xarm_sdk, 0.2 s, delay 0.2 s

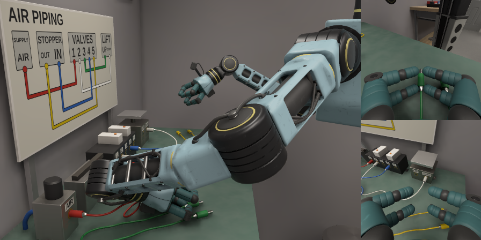R 624 13 153, 48 66 -57, 81 -59 0, 22, tips 19 -19 109, 19 19 109, -19 19 109, -19 -19 109. L 281 364 18, -36 -84 -41, -92 39 0, 5, tips 19 10 109, 19 -11 109, -19 -12 109, -19 12 109. Base. Camera -128 888 380, 63 -73 -25, -76 -65 0
right.set_servo_cartesian([623.9, 12.7, 152.7, 179.7, -55.0, 54.2])
right.set_gripper_position(168)
right.move_thumb(18.6, -19.0, 108.9)
right.move_index(18.6, 19.2, 109.3)
right.move_middle(-18.6, 19.5, 108.6)
right.move_ring(-18.6, -18.6, 109.0)
left.set_servo_cartesian([281.2, 363.5, 18.3, 179.6, -65.8, -112.9])
left.set_gripper_position(37)
left.move_thumb(18.6, 10.2, 109.3)
left.move_index(18.6, -10.8, 109.0)
left.move_middle(-18.6, -11.9, 109.5)
left.move_ring(-18.6, 12.3, 109.5)
base.move(0.0, 0.0, 0.0)

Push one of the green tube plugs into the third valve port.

right.set_servo_cartesian([623.7, 12.7, 153.0, 179.6, -54.9, 54.2])
right.set_gripper_position(165)
right.move_thumb(18.6, -19.1, 109.0)
right.move_index(18.6, 19.2, 109.2)
right.move_middle(-18.6, 19.5, 108.5)
right.move_ring(-18.6, -19.2, 109.1)
left.set_servo_cartesian([280.8, 363.3, 18.3, 179.5, -66.0, -112.8])
left.set_gripper_position(0)
left.move_thumb(18.6, 2.1, 109.4)
left.move_index(18.6, -3.1, 109.1)
left.move_middle(-18.6, -6.9, 109.5)
left.move_ring(-18.6, 7.7, 109.4)
base.move(0.2, 0.1, 0.0)
